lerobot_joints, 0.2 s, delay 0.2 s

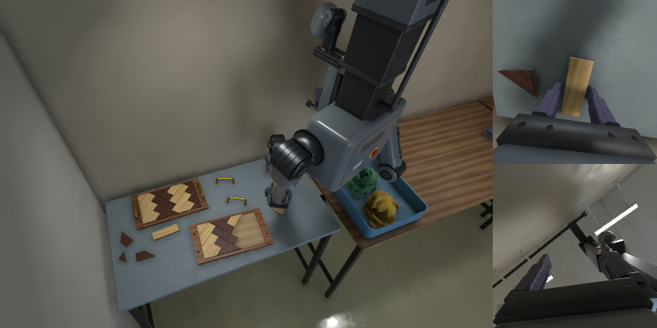R joints -35 7 0 139 -2 66 -1, 267 -229 557, 17 13 98, -8 99 -12, 94. L joints 7 -8 -47 79 13 -90 16, 359 -75 24, 0 1 -100, 32 95 1, 52. Torso joints 511. Camera -336 798 1305, 48 -46 -75, -66 -75 4
{"right_j1.pos": -34.5, "right_j2.pos": 7.4, "right_j3.pos": 0.5, "right_j4.pos": 138.5, "right_j5.pos": -2.1, "right_j6.pos": 66.0, "right_j7.pos": -1.1, "right_grip.pos": 100, "left_j1.pos": 7.5, "left_j2.pos": -7.9, "left_j3.pos": -47.0, "left_j4.pos": 78.7, "left_j5.pos": 12.7, "left_j6.pos": -89.8, "left_j7.pos": 16.4, "left_grip.pos": 56, "t1.pos": 511.4}

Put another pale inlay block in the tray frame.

{"right_j1.pos": -34.5, "right_j2.pos": 7.4, "right_j3.pos": 0.5, "right_j4.pos": 138.5, "right_j5.pos": -2.1, "right_j6.pos": 66.0, "right_j7.pos": -1.1, "right_grip.pos": 100, "left_j1.pos": 7.3, "left_j2.pos": -7.9, "left_j3.pos": -47.1, "left_j4.pos": 78.4, "left_j5.pos": 12.7, "left_j6.pos": -89.3, "left_j7.pos": 16.4, "left_grip.pos": 56, "t1.pos": 511.4}
